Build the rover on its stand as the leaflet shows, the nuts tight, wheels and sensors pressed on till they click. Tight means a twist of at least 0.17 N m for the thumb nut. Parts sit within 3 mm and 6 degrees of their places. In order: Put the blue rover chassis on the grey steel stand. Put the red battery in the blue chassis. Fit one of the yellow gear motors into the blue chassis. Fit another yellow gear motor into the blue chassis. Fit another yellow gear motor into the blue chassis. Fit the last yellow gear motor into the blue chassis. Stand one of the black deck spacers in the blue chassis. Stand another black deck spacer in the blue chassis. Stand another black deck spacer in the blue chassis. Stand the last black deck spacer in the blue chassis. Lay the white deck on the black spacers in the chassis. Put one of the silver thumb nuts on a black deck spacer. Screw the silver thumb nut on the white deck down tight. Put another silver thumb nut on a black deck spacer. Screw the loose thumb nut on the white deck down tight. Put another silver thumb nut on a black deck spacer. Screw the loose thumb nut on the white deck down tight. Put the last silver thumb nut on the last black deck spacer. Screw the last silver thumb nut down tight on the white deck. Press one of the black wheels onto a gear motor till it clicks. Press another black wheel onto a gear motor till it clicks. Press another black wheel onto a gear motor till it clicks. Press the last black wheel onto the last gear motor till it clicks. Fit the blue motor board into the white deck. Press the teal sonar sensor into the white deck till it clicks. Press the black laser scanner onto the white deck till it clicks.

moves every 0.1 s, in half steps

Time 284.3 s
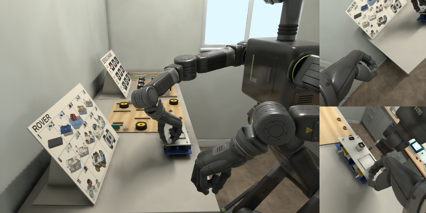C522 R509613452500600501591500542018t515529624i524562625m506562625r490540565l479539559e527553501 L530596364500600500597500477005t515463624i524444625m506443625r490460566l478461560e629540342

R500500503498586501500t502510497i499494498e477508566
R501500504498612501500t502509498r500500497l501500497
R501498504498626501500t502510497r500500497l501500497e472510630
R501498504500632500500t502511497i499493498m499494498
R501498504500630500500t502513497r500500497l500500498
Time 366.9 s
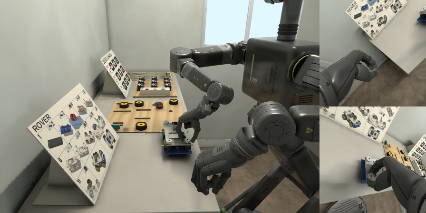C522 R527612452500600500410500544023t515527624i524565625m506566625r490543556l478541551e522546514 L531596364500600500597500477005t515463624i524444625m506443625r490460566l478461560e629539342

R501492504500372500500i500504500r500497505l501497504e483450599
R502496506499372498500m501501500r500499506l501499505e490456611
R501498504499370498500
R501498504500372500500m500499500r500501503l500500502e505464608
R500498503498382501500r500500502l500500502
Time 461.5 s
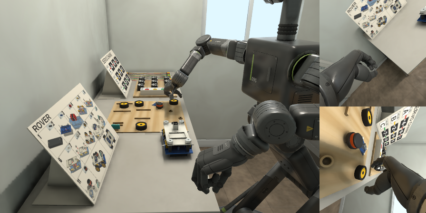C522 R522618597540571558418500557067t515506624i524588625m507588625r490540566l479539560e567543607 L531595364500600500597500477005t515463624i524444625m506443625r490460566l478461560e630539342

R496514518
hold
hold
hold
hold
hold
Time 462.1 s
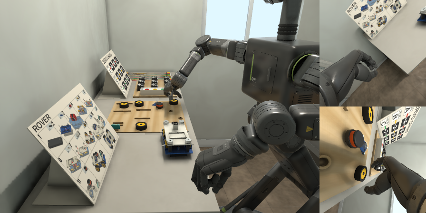C522 R522619598540570559418500557067t515506624i524588625m507588625r490540566l479539560e566544607 L531596364500600500597500477005t515463624i524444625m506443625r490460566l478461560e630539342

R496500498
hold
R498500497
hold
hold
hold
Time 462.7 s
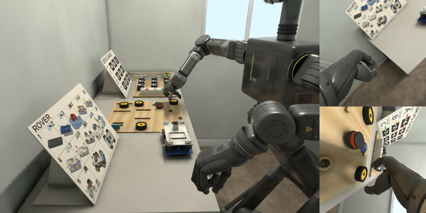C522 R521619597540570559418500557067t515506624i524588625m507588625r490540566l479539560e566544607 L531596364500600500597500477005t515463624i524444625m506443625r490460566l478461560e630539342

R497518500
R495538496498500501500t500504500i500497500m500497500
R495544496t500506500i500495500m500495500
R498534497i500495500
R500520500t500505500i500495500m500495500
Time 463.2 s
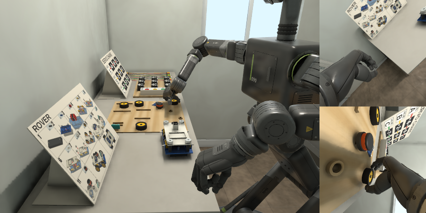C522 R521627597540571558418500557058t515510624i524584625m507584625r490540566l479539560e562546605 L531596364500600500597500477005t515463624i524444625m506443625r490460566l478461560e630539342

Rt500504500i500495500m500495500
Rt500504500i500495500m500495500
Rt500504500i500495500m500495500
Rt501500500i501500500m499500500
Rt501515498i500494499m499494498r500500499l500501499
Rt502530494i499486498m499487496r500500497l501500497
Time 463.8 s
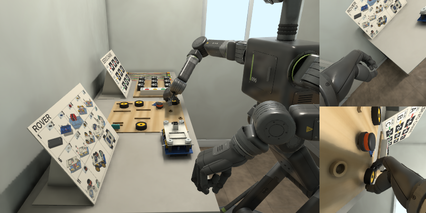C522 R520628597540571558418499557051t515514624i523580625m506580625r490540566l479539560e561546604 L531596364500600500597500477005t515463624i524444625m506443625r490460566l478461560e630539342

Rt503540488i499480496m500481494l501500497
Rt503538489r500500497l501500497
R500498500t503539488i499478496m500479494r500500497l501500497
R500484500r500500497
R500472500r500500497l500500498
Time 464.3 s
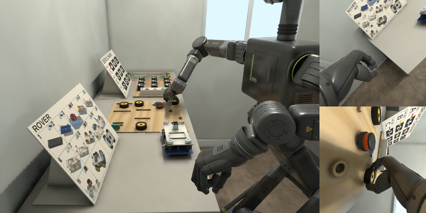C522 R521627597540571558418500557048t515516624i524578625m507579625r490540561l480539555e562546605 L531596364500600500597500477005t515463624i524444625m506443625r490460566l478461560e630539342

R500474500
R500488500t504540487i497480496r500501497l500501498
hold
hold
R487484515r499501499l500501499
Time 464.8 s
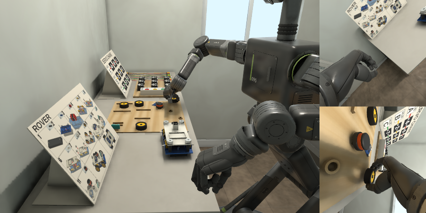C522 R521624597540571558418500557048t514516624i524578625m507579625r491541557l479540552e564545606 L531596364500600500597500477005t515463624i524444625m506443625r490460566l478461560e630539342

R473472531
R461470548
R461480551t505540487r500501499l500501499
R472490536
hold
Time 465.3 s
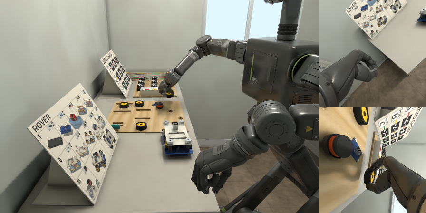C522 R513619606540571558418500557048t515516624i524579625m506579625r490542556l478542551e567544607 L531595364500600500597500477005t515463624i524444625m506443625r490460566l478461560e630539342

hold
hold
hold
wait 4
L500498500
Le499508498
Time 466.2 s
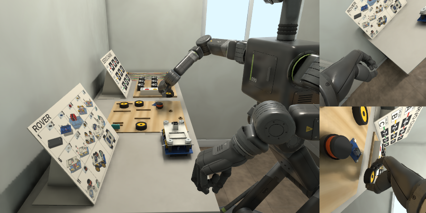C522 R513619606540571558418500557048t515516624i524579625m506579625r490542556l478542551e567544607 L531595364500600500597500477005t515463624i524444625m506443625r490460566l478461560e630539342

R500496500
Re509516505 Le503522500
Re512520506 L500496500e503526500
Re512528506 Le502532499
Re513530507 Le502530499
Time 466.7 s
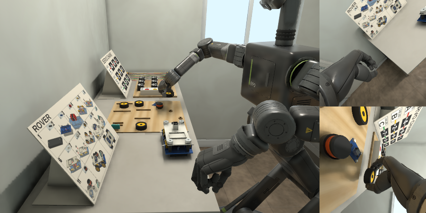C522 R513619607540571558418500557048t515516624i524579625m506579625r490542556l478542551e569548609 L531595364500600500597500477005t515463624i524444625m506443625r490460566l478461560e630544342

Re513534507 Le500536500
Re515538506 L500498500e499542498
Re515542506 Le497544500
Rt503540487r500501500e515546506 Le496544498
Re515548506 L499498498e494546499
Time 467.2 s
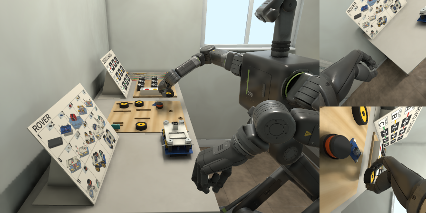C522 R513619607540571558418500557048t515516624i524579625m506579625r490543556l478542551e573558610 L531595364500600500597500477005t515463624i524444625m506443625r490460566l478461560e630554342

Re512548506 Le493548498
Re511548504 Le490546497
Re510548503 Le490544497
Re508548504 Le489544499
Re507548502 Le488542497
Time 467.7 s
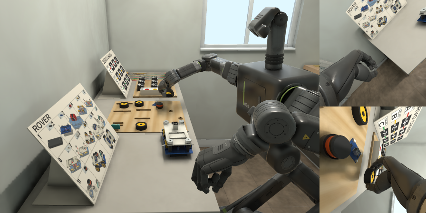C522 R513618607540571558418500557048t515516624i524579625m506579625r490543556l478542551e576570611 L531595364500600500597500477005t515463624i524444625m506443625r490460566l478461560e627566341

Re504548502 Le486542498
Re503548500 Le485542497
Re500548500 Le483540498
R502500499e500542500 L500500500e485536497
Re497534500 L500500500e488528497
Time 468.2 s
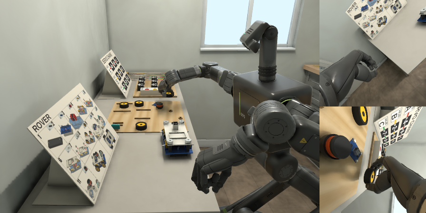C522 R513619606540571558418500557048t515516624i524579625m506579625r490543556l478542551e577582612 L531595364500600500597500477005t515463624i524444625m506443625r490460566l478461560e624576340

R500500500e497524500 Le489520499
Re497516500 L499500498e492516499
R500502500 L500502500e493512500
hold
R500500500
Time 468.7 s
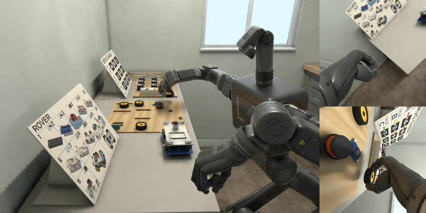C522 R513619606540571558418500557048t515516624i524579625m506579625r490543556l478542551e577586612 L531595364500600500597500477005t515463624i524444625m506443625r490460566l478461560e622580340

L500500500
hold
hold
R496488475489482506500 L494494535500512500500
R493476452479464511500 L489488574500524500500
R491472429467448516500 L485490612500536500500
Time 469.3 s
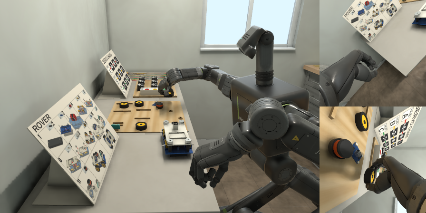C522 R512618603534574558414500550048t515516624i524579625m506579625r490543556l478542551e580586612 L530595368500600500596500472005t515463624i524444625m506443625r490460566l478461560e619578340

R488478419460440513500 L483498629500542500500e448456505
R487482411455434510500 L481504639500548500500e432452507
R484484414452434507500 L479506637500552500500e425454510
R485486418450434501500e537514499 L482512637502554499500e411458518
R483488419449434496500e520508500 L481512639503556500500e406456525
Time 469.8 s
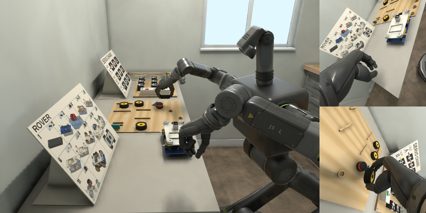C522 R507613580499595532400501494048t515516624i524579625m506579625r490543556l478542551e590591613 L525595404500600499575499434005t515463624i524444625m506443625r490460566l478461560e602567342

R483490422453434491500e500502500 L479512637503554500500
R480490422453434485500e476496501 L479514637503554500500
R479492423455434481500e452484499 L479514637503554500500
R477494421458432475500 L481516639501554502500
R476496420461432469500 L479518637501550502500
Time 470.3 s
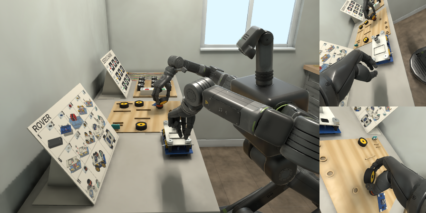C522 R503612560506600495420502441048t515516624i524579625m506579625r490543556l478542551e583588612 L521599439500600499537499407005t515463624i524444625m506443625r490460566l478461560e574558354

R475496416464434467500 L481522633503546500500e386498585
R476496410469434463500 L485528612502538499500e405504580
R476496407475434461500e421476473 L490532586501530502500e430512567
R476498397480434457500t503540487m500480495e347458423 L497540548501518502500e457520536
R476498390485434454500 L501544517e480524513
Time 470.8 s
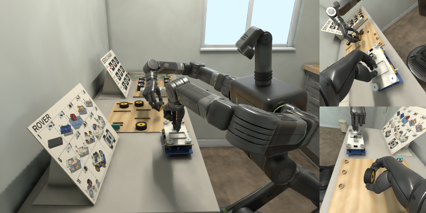C522 R498611538544588484465500406048t515516624i524579625m507579625r490543556l478542551e551578602 L517606465501600499507499400005t515463624i524444625m506443625r490460566l478461560e553560372

R473498377492434453500 L502544499e493522498
R477504369495440458500 L502538496e494518499
R479504365498458471500 L502528499e498512497
R483502364499480486500 L504520499t500501501
R487504366e446522400 L505518496
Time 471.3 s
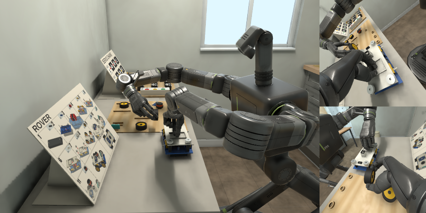C522 R492611507571570505507500400048t514516624i524578625m507579625r490543556l478542551e519576569 L517614465500600500507500400003t515462624i524445625m506443625r490460566l478461560e552563371

R487508366e453534403 Lt500497499i500501499m500502499r500500499l501500499
R487512366e461538401 Lt501493498i499503499m500504499r500500497l501500497
R492516365e469536398 Lt501492498i499504499
R501522368e476528397 L502518499t501492498m500503499r500500497l501500497
R510530376e485530405 Lt501494498r500500497l501500497
